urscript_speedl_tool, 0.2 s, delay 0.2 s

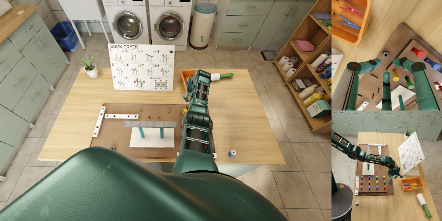R 157 713 560, 0 100 0, 7 0 -100, 34, tips 0 -25 152, 22 13 152, -22 13 152. Base. Head 43 57. Camera 1683, 0 83 55, 100 0 0

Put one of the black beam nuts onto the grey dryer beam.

speedl(in_tool([0.000, 0.000, 0.113, 0.00, 0.00, 0.00]), a=5)
rq_move(196)
set_thumb([0.000, 0.000, 0.000])
set_index([0.000, 0.000, 0.000])
set_middle([0.000, 0.000, 0.000])
set_base([0.000, 0.000, 0.00])
set_head([0.00, 0.00])
